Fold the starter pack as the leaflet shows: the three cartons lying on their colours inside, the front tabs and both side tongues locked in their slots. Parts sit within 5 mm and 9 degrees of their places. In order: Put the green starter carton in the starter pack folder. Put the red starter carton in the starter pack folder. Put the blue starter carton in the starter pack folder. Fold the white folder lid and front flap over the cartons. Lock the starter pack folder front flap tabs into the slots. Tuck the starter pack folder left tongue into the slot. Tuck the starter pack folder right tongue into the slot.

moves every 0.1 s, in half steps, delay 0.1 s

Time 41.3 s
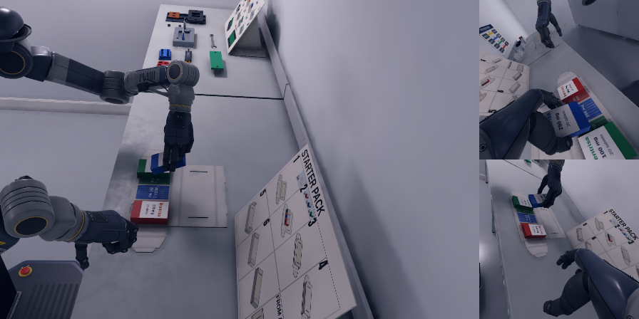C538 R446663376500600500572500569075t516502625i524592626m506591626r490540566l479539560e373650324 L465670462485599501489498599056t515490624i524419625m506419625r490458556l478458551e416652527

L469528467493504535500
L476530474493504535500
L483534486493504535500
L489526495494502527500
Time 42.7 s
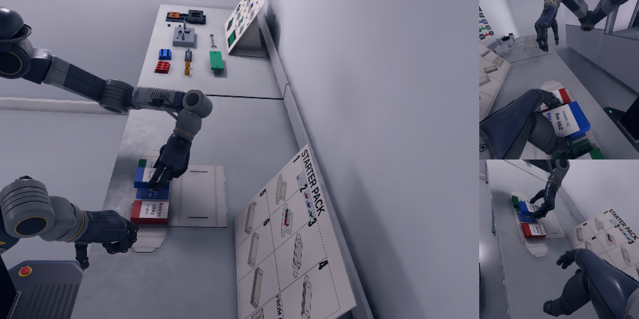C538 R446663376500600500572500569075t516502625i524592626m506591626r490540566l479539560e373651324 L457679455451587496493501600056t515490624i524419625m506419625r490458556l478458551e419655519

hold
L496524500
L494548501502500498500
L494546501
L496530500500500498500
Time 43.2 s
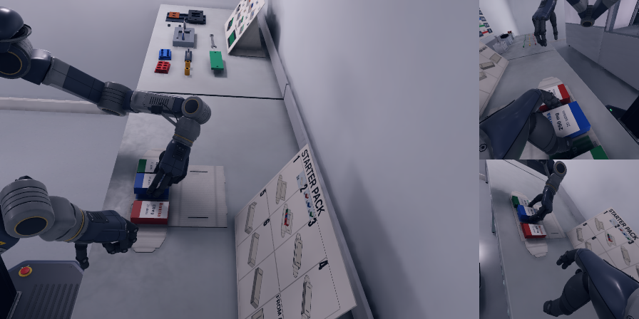C538 R446663376500600500572500569075t516502625i524592626m506591626r490540566l479539560e373651324 L457686455452587497493500600056t515490624i524419625m506419625r490458556l478458551e417657518

L496514500
hold
L498500502
hold
Lt501487499i499506500m500507499r500499500
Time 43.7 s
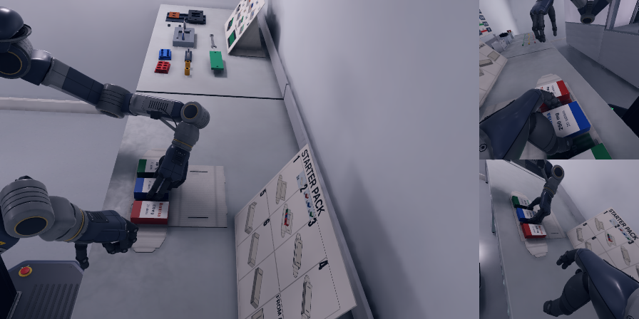C538 R446663376500600500572500569075t516502625i524592626m506591626r490540566l479539560e373650324 L457689455452588496493501600056t515490624i524419626m507419625r490457556l478458551e416659518

Lt500496500i500502500m500503500r500499500
Lt500501500i500499500m500499500r500501500
Lt500502500i500498500m500498500r500501500
Lt500502500i500496500m500496500
Lt500503500i500495500m500495500
Lt500507500i500492500m499490500r500501502l500502504
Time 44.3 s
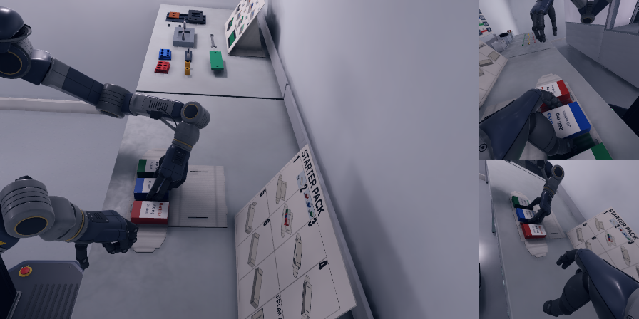C538 R446663376500600500572500569075t516502625i524592626m506591626r490540566l479539560e373651324 L457689455452588496493501600062t515493624i524415626m507416625r490458556l478458551e416659518

Lt500505500m499489500r500501506l500501503
Lm499491500l501502506
Lm500494500
Lr500500502l500500503
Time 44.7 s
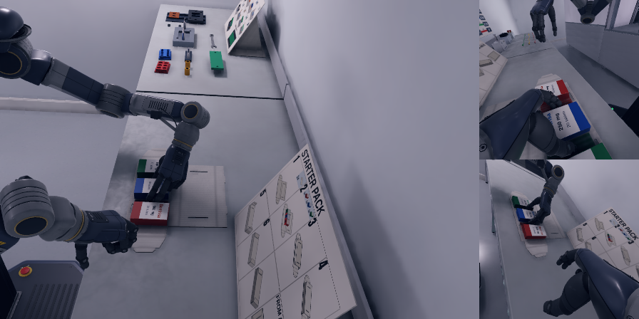C538 R446663376500600500572500569075t516502625i524592626m506591626r490540566l479539560e373651324 L457689455452588496493501600076t515498625i524409626m506406625r490459561l478460555e416659518

Lr500500502l500500502
Lm500499500r500500502
Lm500501500r500500502
Lr500500502l501500501
R498500502500502500500t499503500i500497500m500496500 L498492502m500502501
R501504512504514502500t499510500i500491500m500495500 L500460502498498496500m500503501
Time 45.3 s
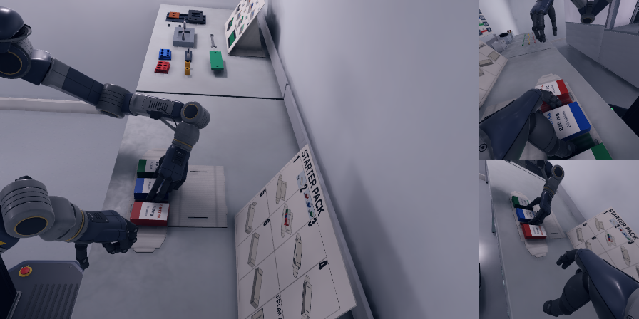C538 R446663376500600500572500569075t515502625i524592626m506591626r490540566l479539560e373651324 L457689455452588496493501600077t515499624i524409626m506405625r490459565l479460559e416659518

R506512526506528503500i500496500 L501430506495496492500r500500501e506482520
R512524543506534503500t500503500i500496500m500495500 L494430523493492487500m500502500
R519534558506534501500t500502500i500497500m500495500 L488446541488488481500l500501501
R521544570506534503500t501507500i499495500m500496499r500500499l500500499 L485464556486486479500
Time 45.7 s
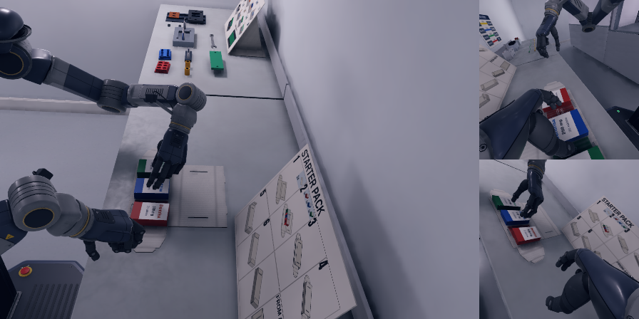C538 R449667383498600505585499553061t515510625i524585626m506585626r490540566l479539560e375653325 L457676458460591490489506599075t515499624i524408626m506408626r490459566l479460559e416657522

R521548576508536503500t500501500i500498500m500498500r500501500l500500499 L486478564486486479500
R525550578508534501500t501508499i500496499m500495499r500500499 L488496567486486477500
R525552578506534501500t500498500i500501500m501500500r500500501l500500501e552530541 L488510567486486477500
R523552576506534503500i500501500m500501500e552530545 L487524559486486477500
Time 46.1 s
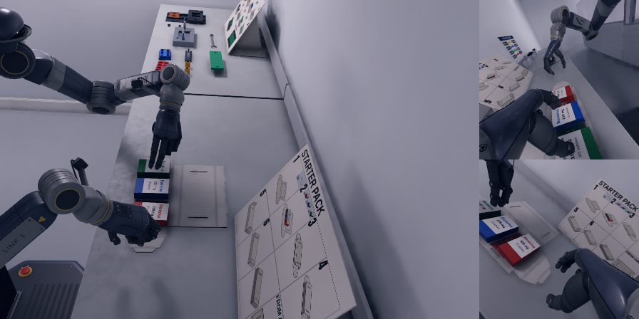C538 R455678401497599512596499529050t515515624i524580625m506580625r490540565l479539559e384660332 L455673471478595476480519596075t515499624i524408626m506408626r490459566l479461560e403665532

R517550571508534503500e543536552 L487536551488486477500
R509544557508536501500t500498500e529536550 L487550537488486479500
R504534542506534501500 L492556521488488481500
R499518532504520502500 L498538496493494489500
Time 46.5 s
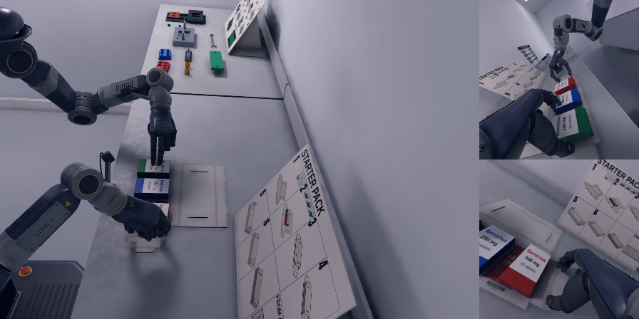C538 R459689416499598518600501502055t515512625i524582625m506582625r490540567l478539560e393668343 L454683481498594465474533591075t515499624i524409626m506408626r490459566l479461560e386677532

R495504529 L502512476
R494498527 L505502469
R495498529 L505500471
R493500531 L506500473e508496501
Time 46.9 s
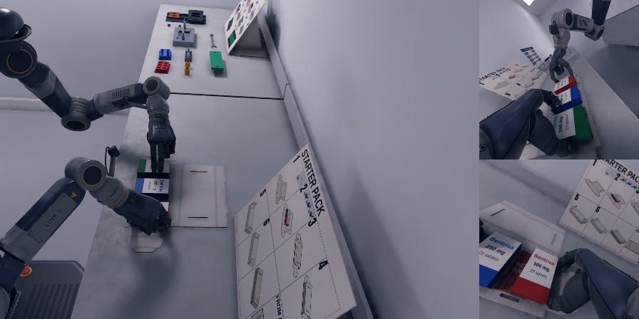C538 R458690422499598519600501497056t515512625i524582625m506582625r490540567l478539560e397670348 L455686476501593464474535590075t515499624i524408626m506408626r490459566l479461560e382680528

R491500531 L504500474
R492500525 L504500478
R496500518 L502500482500500498500
R497500510
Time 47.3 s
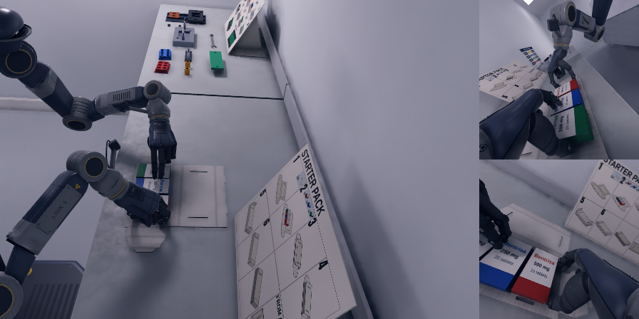C538 R457690428499598519600501497056t515512625i524582625m506582625r490540567l478539560e401671352 L456686471501593464474535590075t515499624i524408626m506408626r490459566l479461560e384680527

hold
Rm501501500 Lt500499500
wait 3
L498498498
R500500500m500500501 L498498496
hold
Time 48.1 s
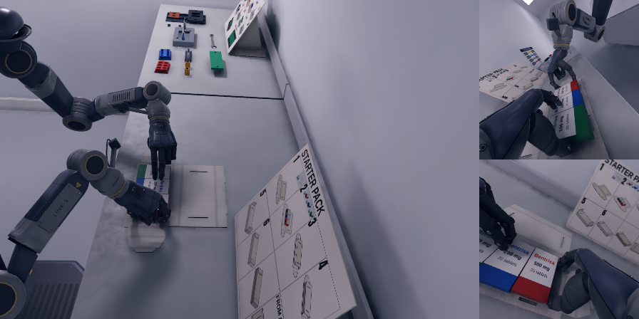C538 R457690429499598519600501497056t515512625i524582625m507582625r490540567l478539560e402671353 L456686470502593464474536590075t515498624i524408626m506408626r490459566l479461560e384680527

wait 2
Rm499501500
R498500496m499502500 L498500504
R499500490 L497500510
R493488485500496498500 L508490519502498500500
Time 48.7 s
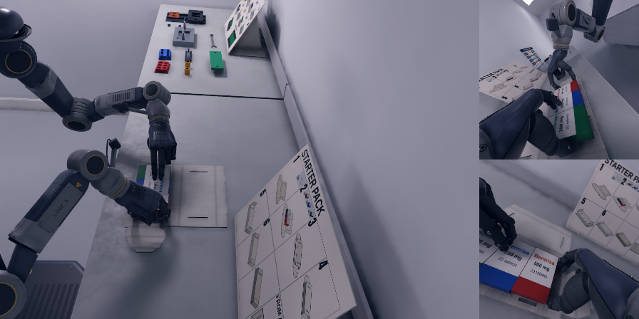C538 R457690429500598519600501497055t515512625i524582625m506582625r490540567l478539560e402671353 L456686470502593464474536590075t515498624i524408626m506408626r490459566l479461560e384680527

R478468482499488494500e492488475 L527476534504496502500
R467458487499480492500m500499500 L546470538506496501500
R462462500497472490500 L559476531510494501500
R459470510497470486500 L567484526512492501500
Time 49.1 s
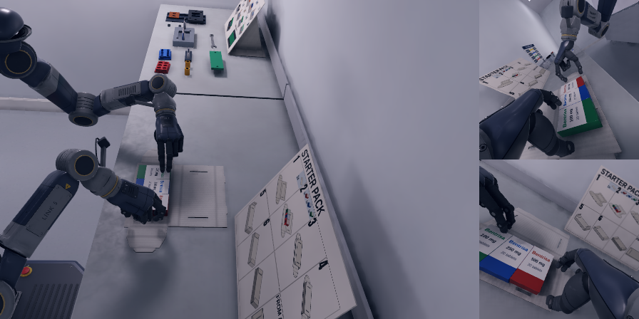C538 R453684426502598519600497505056t515512625i524582625m506583625r490540567l478539560e399669348 L462683477502594466472533590074t515498624i524408626m506408626r490459566l479461560e389676531

R453478516497470486500 L568488524510490501500
R452480521497468488500 L568492520510492501500e551452509
R450482523497468488500 L568496516510492499500
R452484525497468486500 L570498516512492499500
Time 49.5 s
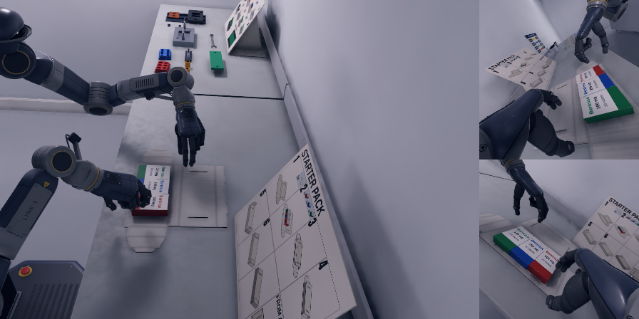C538 R444679429507598517595488529056t515512625i524582625m506582625r490540567l478539560e396668344 L477680482502597474466525591074t515498624i524408626m506408626r490459566l479461560e401665533

R456488522497468486500e490486481 L572500515512492501500
R461492518499468488500e488482477 L572502513512490501500
R465496515499468488500e486484477 L570504514512490501500
R471500513497470486500e484482475 L561510512514490501500
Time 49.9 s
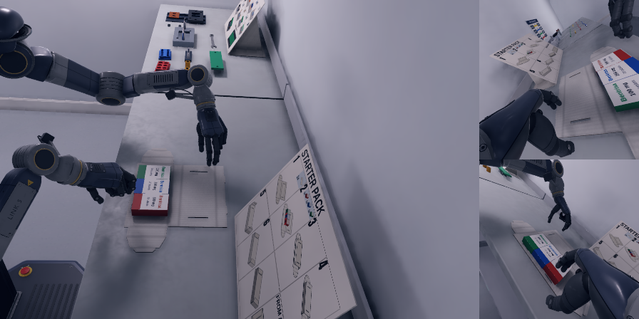C538 R434676433513598517583480552056t515512625i524582625m506582625r490540567l478539560e393665340 L494681486502599483460516590074t515498624i524408626m506408626r490459566l479461560e413655531

R479504508497470486500e479476470 L549514509516488501500
R486506505499476490500e481480474 L529512505514490499500
Re491490487 L510506503
L500500500
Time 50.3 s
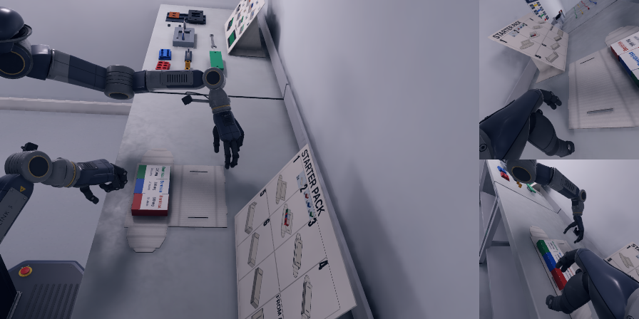C538 R430677435519596519568473569056t515512625i524582625m506582625r490540567l478539560e390661335 L505683489501600494453506588074t515498624i524408626m506408626r490459566l479461560e420647526

hold
hold
Rt504502500i500504500m500501500
Rt530518498i501519498m500511501r500499505l501500501
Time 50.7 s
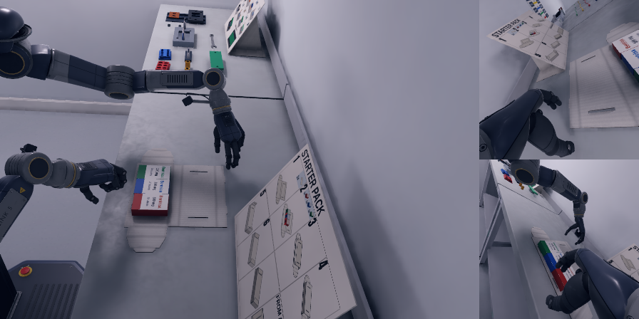C538 R430677435519596519567473569056t515512625i524582625m506582625r490540567l478539560e389661334 L506683489502600494453506588074t515498624i524408626m506408626r490459566l479461560e420647526

Rt551541486i502536491m500534499r499507531l500498513
Rt549562468i502549478m499554489r494547553l493520539
Rt519570455i502541475m499555478r494592534l481563537
R498498500500498500500t489557461i501523482m499536478r494592503l480579513
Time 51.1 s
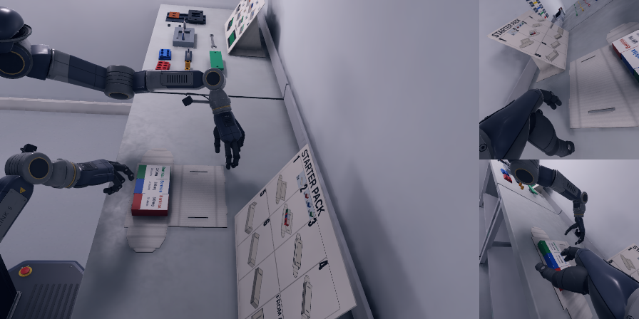C538 R430677435519596519567473569052t572560605i526627612m505627621r489562613l477546589e389661335 L506683489502600494453506588074t515498624i524408626m506408626r490459566l479461560e420647526

Rt483533476i501509491l486562487
Rt490511492i500504496m499506494l497528483
Rt495503499r499509491l501509492
Rt497500502l501504496 Lt500501500i499499500m500501499
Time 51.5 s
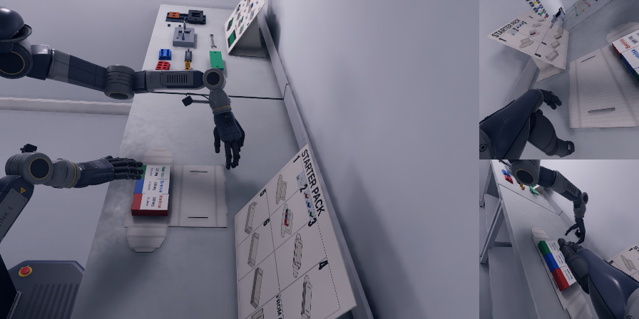C538 R430677435518596519567473570030t558603574i527643597m504653602r483639603l459621588e389660334 L506684489502600494453506588074t515498624i524408626m506408626r490459566l479461560e420647526

Lt500504500i498495500m499513497
Rt499501500l500501499 Lt500509500i495491500m499535482
Lt500512499i493488499m499542463
Lt500510498i493491498m501532454
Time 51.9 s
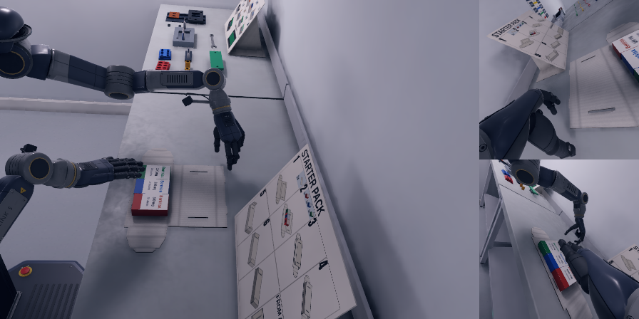C538 R430677435518596519567473570030t556604575i527644597m504653602r482644598l460623585e389660334 L506684489502600494453506588072t515504625i520401626m505434615r490459566l479461560e420647526

Rt498501500 Lm501514468
Rt499500500
Rt496501500 Lt500501500m500501496
Rt499500500
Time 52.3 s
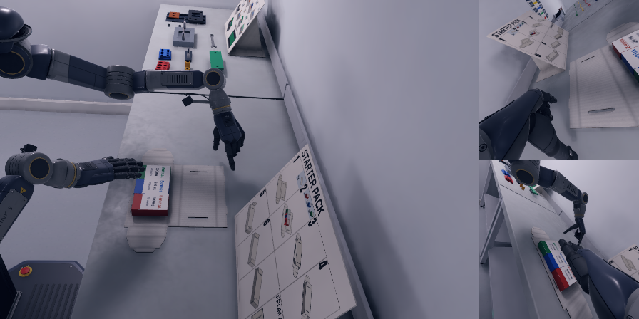C538 R430677435518596519567473570029t555604575i527644597m504653602r482644598l460623585e389660334 L506684489502600494453506588071t515512623i515394624m506456576r490459566l479461560e420647526

Rt501500500
hold
R503516506 L498506500t500488502i500508502
R511544515t501500500 L498520500i500512502
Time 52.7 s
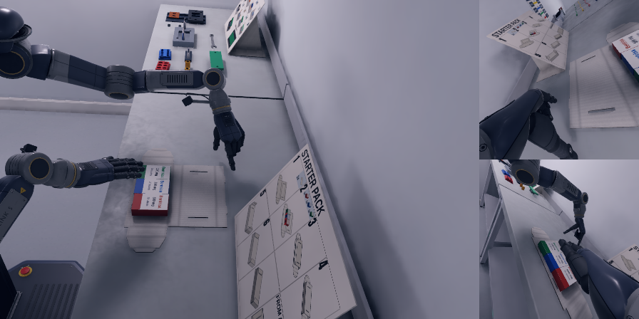C538 R430678436519596519567473570030t555604575i527644597m504653602r482644598l460623585e389660334 L506684489502600494453506588071t515512623i515394624m506456574r490459566l479461560e420647526

R514564521 L498526498t500488501i500512501
R512570521t501500500 L498524496t500492497i500512494
R507562515t499500500 L496518496t500491492i500511489
R505550510500500500500 L496514498t500490486i501512483
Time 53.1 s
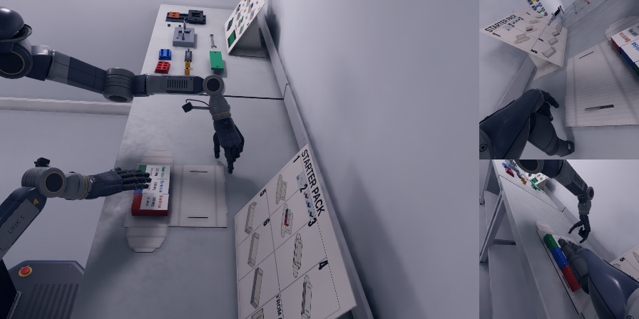C538 R433692440518596519567474570030t556604574i527644597m504653602r482644598l460623585e387665337 L506689488502600494453506588046t515496624i515413623m506456574r490459566l479461560e419649525

R502538504 L498512498t500490485i501510488
R498528500 L498512498t500494491i501503493
R498522496 L498510500t501494494i501503498
R496522496i500497503m500499501 Lt501495497i501504498m500500499r500500499l500499499
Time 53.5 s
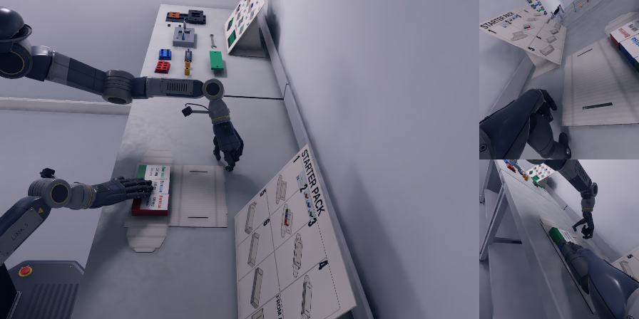C538 R434699441519596520566473570031t555604574i527644596m504655600r482645597l460623585e384667338 L505692488502600494452506588030t516485609i516423608m506456574r490459566l479461560e419650524

R496520498i500497503 Lt500498498i500502500m501500500r500501500
Ri500497503m501497504 L498498498m501500500
Rm501495506 Lm500500501r500500501l500500501
Rr501497504 Lm499500500
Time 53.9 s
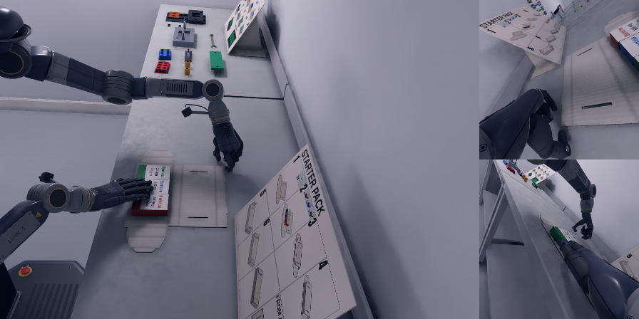C538 R434701441521596521566470569033t555604574i526646594m504657597r482647594l460623585e381668338 L505693488502600494453506588026t516482606i516425608m507456574r490460566l478461559e419650524

Ri501496504m501493508r501496505
Ri501496505 L498502500
Rm501493508r501495506 L500510498
Rm501493508r501495506 L502516498
Ri501495506m501492509r501495506 L500516498
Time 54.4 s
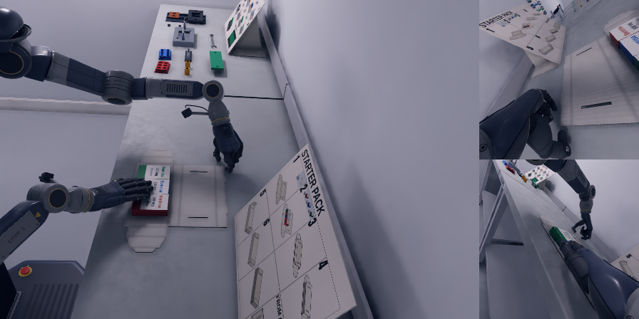C538 R434700441521595521566470569032t555604574i527645594m504656598r482647595l460623585e381668338 L505694488502600494453506588026t516482606i516425608m506456574r490460567l478461560e419651524

Rr501495506 L499510494
Ri500494506m501492509r501494506 L499506486t502500500
Rm501491510 L498504482
Rr501494506 L499504486
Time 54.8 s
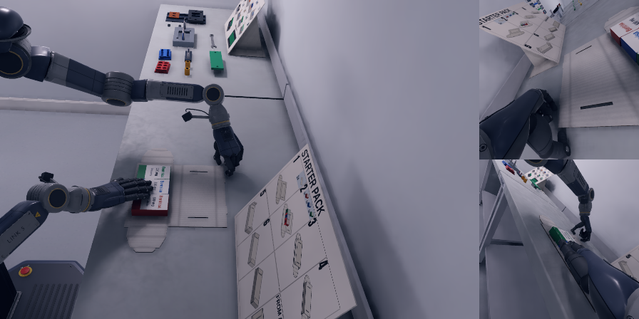C538 R434700441521595522566470569031t555604574i527644596m504655599r482646596l460623585e381668338 L506696486502600494452506588026t516482606i516425608m506456574r490460567l478461560e419651523

Ri500495506m501491510r501495506 L499500492
Ri500494506m501491510r501495506 L497494494500500502500t501499500
Rm501490510 L498490496
Ri500495505m501490510 L498484496
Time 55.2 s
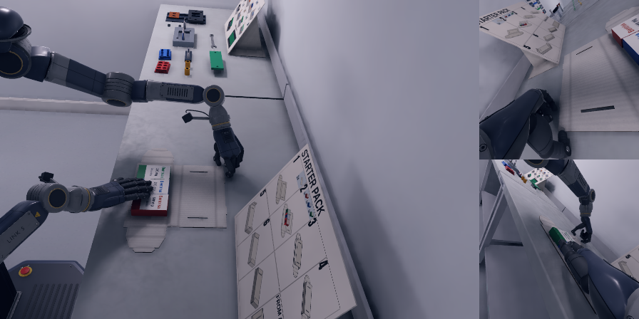C538 R434700441522595522566469569030t555604574i527643597m504655601r482645598l460623585e380668338 L506695485502600495452505588026t516482606i516425608m506456574r490460567l478461560e420651522

L498486498t501499500
L498492498
Rm501491510r501496504 L498498504
L499502516
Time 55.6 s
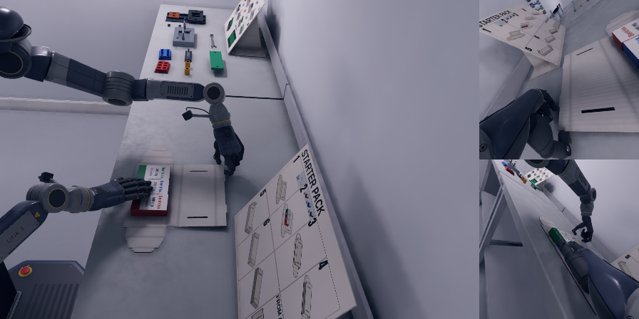C538 R434700441522595522566469569029t555604574i527643597m504654601r482644598l460623585e380668338 L506693485501600495453505588026t516482607i516425608m506456574r490460567l478461560e420650522

Ri500496505 L500508520t500499500
Rm501491509 L499516512t499500500
L498516498
Rr501497504 L499508488
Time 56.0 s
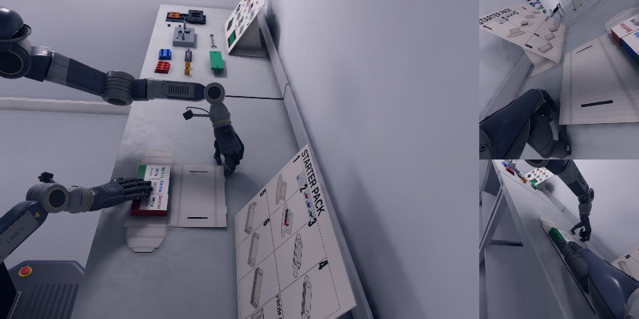C538 R434700441522595522566469569030t555604574i527643597m504654601r482644598l460623585e380668338 L506695487501600495453505588025t517481607i516425608m506456574r490460567l478461560e420650522

Rm501490510 L499506484
L499506486
Ri500496504r501496504 L497506490
Rr501495504
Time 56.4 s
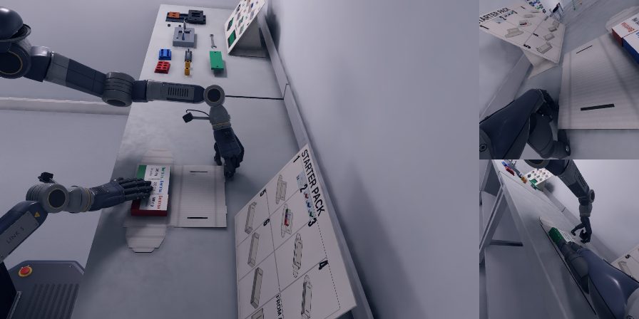C538 R434700441522595522566469569030t555604574i527643597m504654601r483645598l460623585e380668338 L506696485502600495452505588025t516481606i516425608m506456574r490460567l478461560e420650521

Rm501489510r501496504 L498502496
Rr501497503 L498496496
L498490496t502501501
Ri500497504m501489511 L498486498
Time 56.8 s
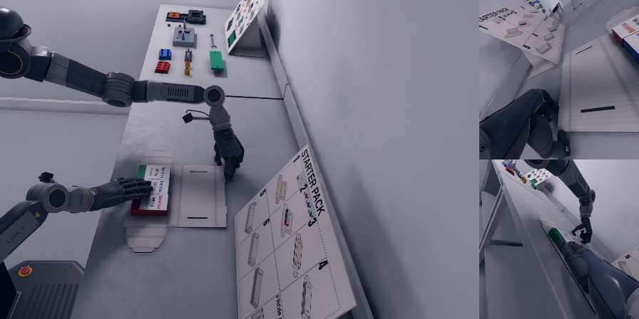C538 R434700441522595522566469569029t555604574i527643597m504654601r483644598l460623585e380668338 L506695484501600495453505588025t515482607i516425608m506456574r490460567l478461560e420651521

Rm501488512 L496482498t502500500e499492510
L496480498
Ri500498503m501488512r500498503 L494480499t501499499
Rm501489512 L494482499
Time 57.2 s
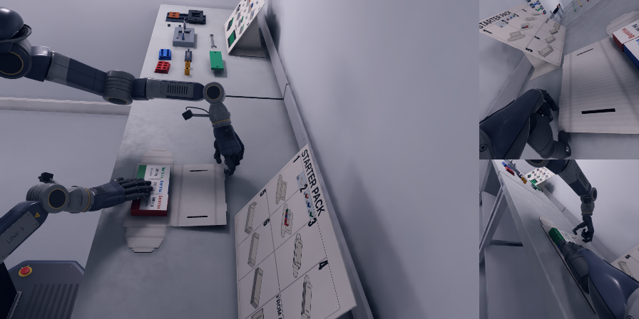C538 R434700441522595522566469569030t555604574i527643597m504654601r483644598l460623585e380668338 L506692484501600495453505588026t516482607i516425608m506456574r490460567l478461560e420649523

Ri500498502 L492478499t502499499
Ri500496504r500498502 L490466497
Ri500497502 L486460497
Rm501488511 L484456496
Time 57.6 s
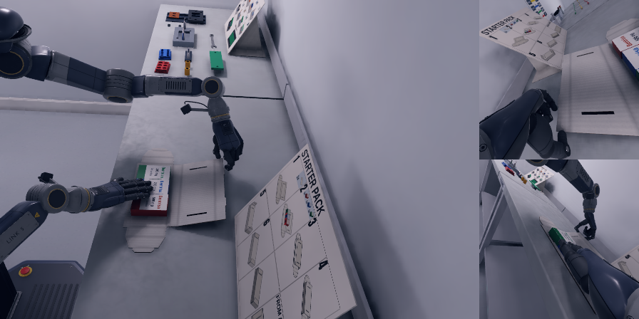C538 R434700441522595522566469569030t555604574i527643598m504654602r482645598l460623585e380668338 L505687484502600495453505588026t515482607i516425608m506456574r490460567l478461560e420649525

Rm501488511 L482454496t503500499
Ri500498501 L479456494502500502500
Ri500498500m501489510 L477460492508500503500
L473462492513502507500
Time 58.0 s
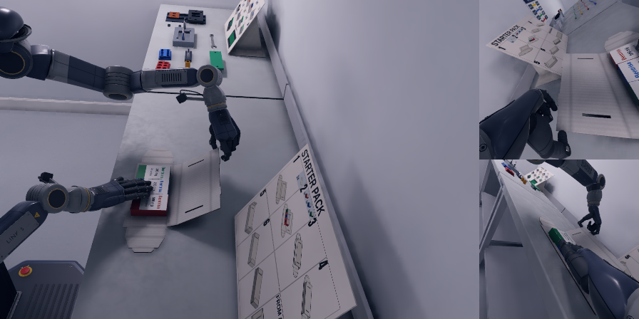C538 R434700441522595523566468569029t555604574i527642599m504653602r482644598l460623585e380668338 L501678484501600495453505588026t516482607i516425608m506456574r490460567l478461560e419648527

Ri500499499r501499501 L469464493515504509500
Ri500498500 L469466493517508508500t503499499
Rm501488512 L467470493517510508500
L465474493517508508500e510472503
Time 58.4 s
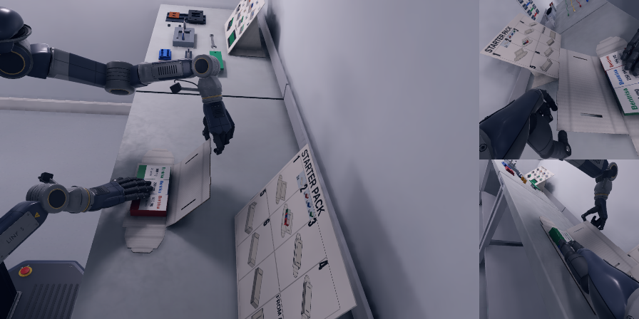C538 R434700441522595522566469569030t555604574i527643596m504654601r482645597l460623585e380668338 L495671483496600506456493589026t517482606i516425608m506456574r490460567l478461560e420644528

L471480495513506507500
Ri500500501 L486490499t498500501
Ri500499502r500498502 Lt497501501
hold
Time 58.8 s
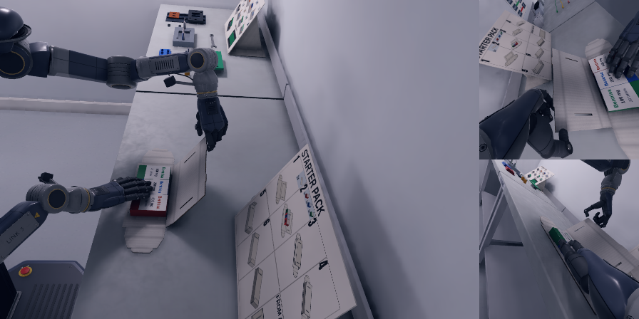C538 R434700441522595522566469569030t555604574i527642595m504654601r483645597l460623585e380668338 L490667483492599515460483590025t519481606i516424608m506456574r490460567l478461560e421640529

Ri499498503m502487513
L495504513502502502500
Ri499498503 L489516535506504501500
Rm501487513 L477510538506504501500i500501499
